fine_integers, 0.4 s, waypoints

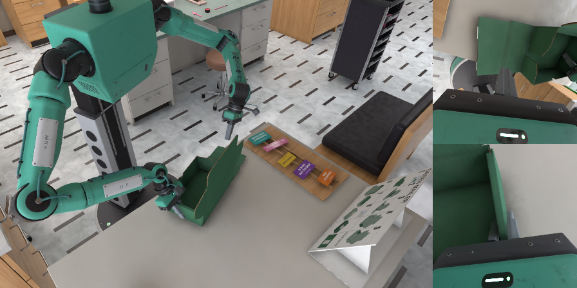R 481 -236 19, 49 1 -87, -1 -100 -1, 9. L 479 143 104, 0 -47 -88, -2 -88 47, 0. Base. Camera 894 -756 1014, -33 64 -69, 88 47 1
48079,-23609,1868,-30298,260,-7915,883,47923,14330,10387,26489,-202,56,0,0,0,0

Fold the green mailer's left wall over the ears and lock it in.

48267,-23962,1268,-29160,671,-8109,0,48231,20153,5387,23760,-180,-33,32,3,-2,4
